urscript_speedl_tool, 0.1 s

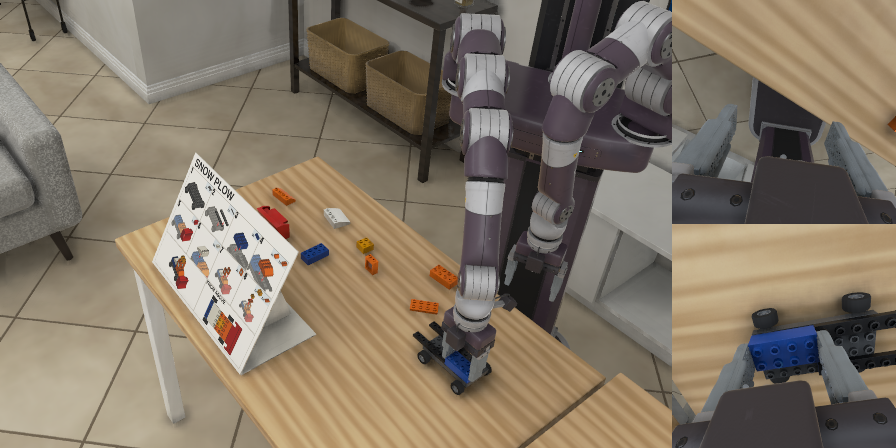R 269 1099 906, 0 100 0, -62 0 79, 63. L 443 1066 1094, 0 100 0, -87 0 49, 88. Base. Camera 1159, 1 63 77, 100 -1 0

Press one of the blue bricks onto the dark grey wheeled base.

speedl(in_tool([-0.002, 0.003, 0.021, 0.00, 0.00, 0.00]), a=5) # right
rq_move(115) # right
speedl(in_tool([0.003, 0.001, 0.001, 0.00, 0.00, 0.00]), a=5) # left
rq_move(15) # left
set_base([0.000, 0.000, 0.00])
